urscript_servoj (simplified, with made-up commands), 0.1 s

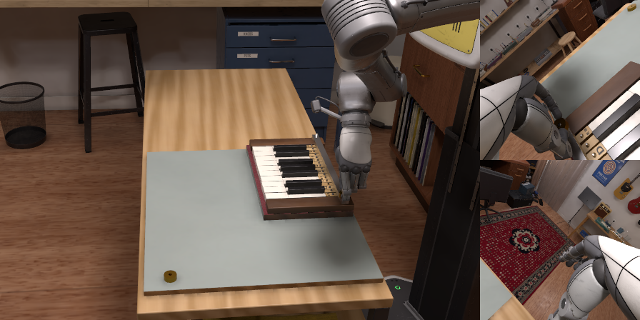R joints 77 74 -28 95 -102 101 -147, 596 -319 592, 0 0 -100, 100 0 0, 104, tips 9 -10 133, 25 112 135, 7 113 135, -11 113 131. L joints 88 17 -126 130 66 -86 -154, 384 99 62, 0 0 -100, -40 -92 0, 8, tips 17 -34 122, 19 -68 123, 7 -48 68, -11 -46 61. Torso joints 886. Camera 1038 1061 810, -33 -79 -51, -93 37 3
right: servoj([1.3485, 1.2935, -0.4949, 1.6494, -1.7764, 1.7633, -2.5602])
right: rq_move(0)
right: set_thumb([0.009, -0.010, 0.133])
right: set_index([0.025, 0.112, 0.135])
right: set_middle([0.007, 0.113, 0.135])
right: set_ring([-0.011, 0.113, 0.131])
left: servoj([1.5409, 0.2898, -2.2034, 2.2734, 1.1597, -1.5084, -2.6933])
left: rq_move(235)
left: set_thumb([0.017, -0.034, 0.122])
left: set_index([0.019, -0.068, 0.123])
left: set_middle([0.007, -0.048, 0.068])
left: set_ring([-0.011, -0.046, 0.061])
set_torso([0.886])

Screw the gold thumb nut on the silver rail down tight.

left: servoj([1.5314, 0.3047, -2.1618, 2.2508, 1.2408, -1.5048, -2.6471])
left: rq_move(243)
left: set_thumb([0.017, -0.034, 0.121])
left: set_ring([-0.011, -0.045, 0.061])
